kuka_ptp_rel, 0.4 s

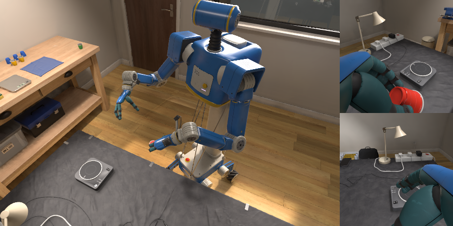R joints 11 30 0 120 53 -76 38, 531 -167 315, 0 65 -76, 100 0 0, 96, tips 15 -12 123, 21 106 124, 4 106 125. L joints 12 20 -4 121 43 -79 39, 531 108 305, 0 -64 -77, -100 0 0, 31, tips 15 -22 125, 21 -68 125, 4 -69 125. Torso joints 715. Base. Camera 889 700 1169, -44 -58 -68, -80 61 0

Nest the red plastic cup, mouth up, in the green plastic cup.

R: PTP_REL {A1 0.80, A2 -0.36, A3 -1.04, A4 0.14, A5 -1.19, A6 -0.62, A7 1.15}
L: PTP_REL {A1 -0.39, A2 0.32, A3 0.91, A4 -0.55, A5 1.25, A6 0.54, A7 -0.88}
L: GRIP(16.3)
SET_base({forward -3.4, left -34.5, turn_left -1.83})
